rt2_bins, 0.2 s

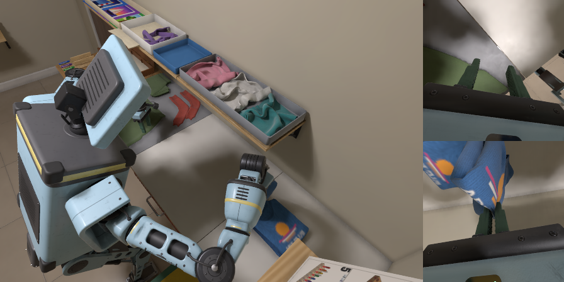R 553 -411 1034, 45 4 -89, -9 100 0, 7. L 407 251 882, 0 -17 -98, -82 -56 10, 50. Base. Camera 63 -659 1831, 44 49 -75, 77 -64 3

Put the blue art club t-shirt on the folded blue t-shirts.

0 136 121 128 128 127 121 238 128 128 128 128 128 128 138 128 128 128
